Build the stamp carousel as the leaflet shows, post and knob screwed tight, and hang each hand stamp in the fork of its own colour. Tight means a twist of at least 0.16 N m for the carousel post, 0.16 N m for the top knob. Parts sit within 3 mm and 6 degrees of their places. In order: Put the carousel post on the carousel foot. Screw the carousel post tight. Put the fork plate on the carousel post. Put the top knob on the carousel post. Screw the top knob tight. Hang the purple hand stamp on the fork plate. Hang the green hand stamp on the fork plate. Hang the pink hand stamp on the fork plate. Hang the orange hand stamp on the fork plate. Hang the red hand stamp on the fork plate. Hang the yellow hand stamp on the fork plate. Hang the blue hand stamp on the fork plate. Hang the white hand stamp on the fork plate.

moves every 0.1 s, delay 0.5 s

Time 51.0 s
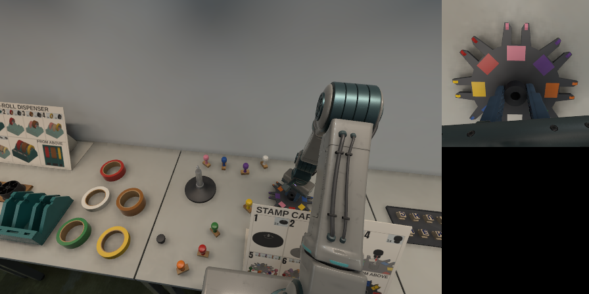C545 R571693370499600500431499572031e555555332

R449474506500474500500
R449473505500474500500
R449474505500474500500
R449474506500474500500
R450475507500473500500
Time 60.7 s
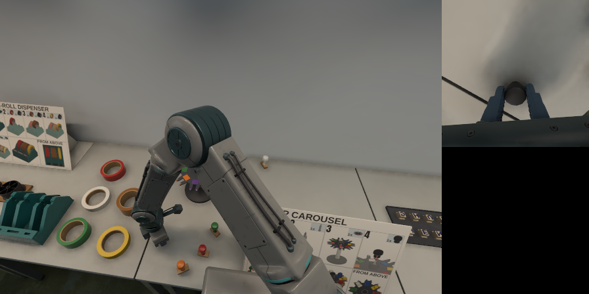C545 R442698327500600500553500415030e486563322

R505471508500493500500
R510466516500486500500
R515464527500478500500
R520465534500471500500
R521466537500468500500
R521466538500466500500
R521466538500465500500
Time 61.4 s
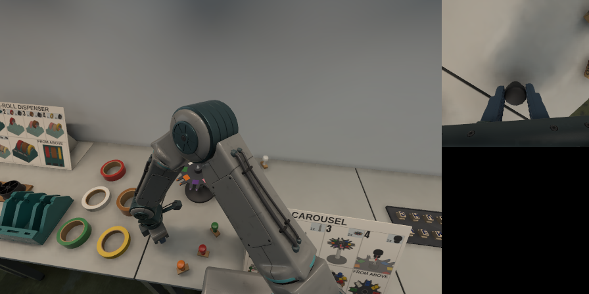C545 R443689329500600500559500419030e495557323

R522467539500465500500
R523469540500464500500
R523472541500464500500
R523474541500465500500
R523475541500467500500
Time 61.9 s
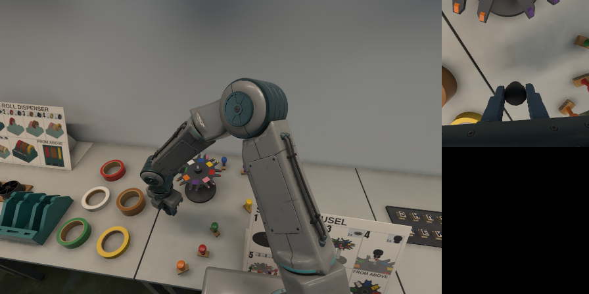C545 R454671347500600500593500462030e518552329

R523478541500470500500
R522483538501475500500
R516495529501483500500
R509505518500491500500
R503511509500496499500
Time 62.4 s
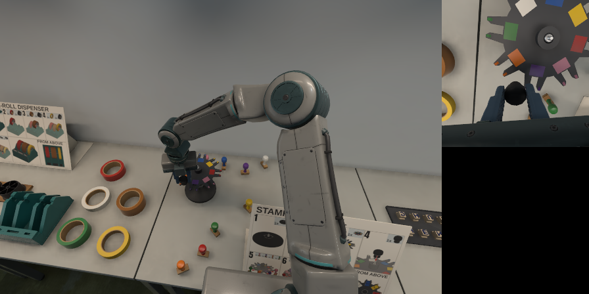C545 R467654370500600500595500530030e536555334

R501511503
R500507500
hold
hold
hold
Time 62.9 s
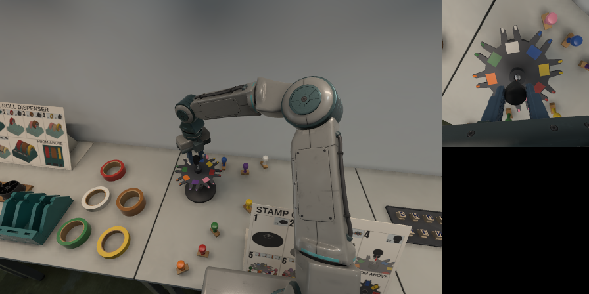C545 R474651383500600500584501555030e542560338

R500501499
R500502498
R501504498
R501505499
R500505500
R500505500
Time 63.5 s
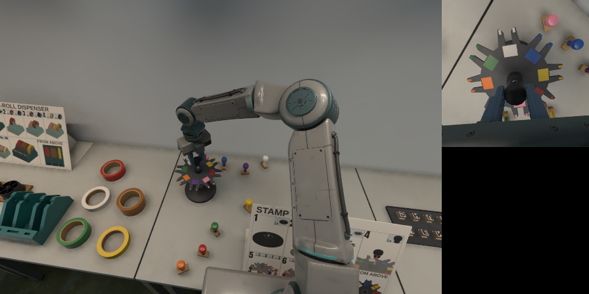C545 R474654384500600500583500555030e541561339

R500506500
R500506500
R500505500
hold
hold
